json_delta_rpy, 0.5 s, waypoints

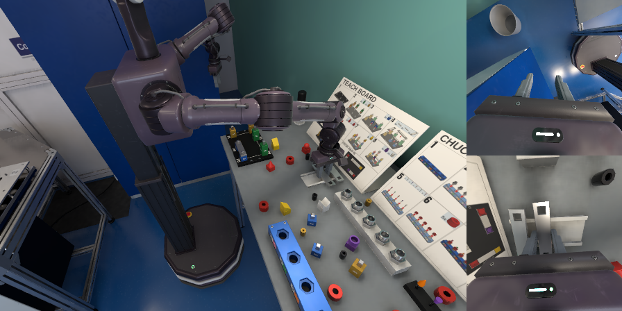R 604 -255 19, 0 0 -100, -100 -6 0, 27. L 323 533 142, -1 0 -100, -43 -90 0, 46. Base. Camera 180 -795 707, 10 74 -66, 97 -22 -11

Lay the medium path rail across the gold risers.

{"right": {"position": {"x": -7.9, "y": 12.8, "z": 89.1}, "rotation": {"roll": 0.0, "pitch": -0.1, "yaw": 2.5}, "grip": 0.00}, "left": {"position": {"x": 0.0, "y": -0.2, "z": 0.1}}, "base": {"forward": 0.0, "left": -0.1, "turn_left": 0.0}}
